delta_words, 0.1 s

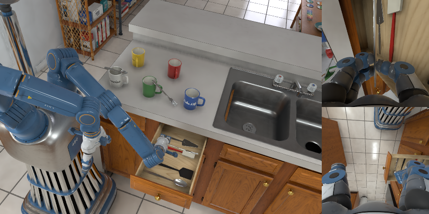R -177 869 609, 0 100 0, 34 0 94, 115, tips 0 -72 116, 15 70 117, -15 70 117. L 103 1164 889, 29 53 80, -18 85 -50, 0, tips 0 11 107, 15 -9 111, -15 -10 111. Camera 1975, 5 71 70, 100 -7 0

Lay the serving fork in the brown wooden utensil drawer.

R right 0 L down 16 tipnear 5 tipleft 2t500496497i499503498m499506495
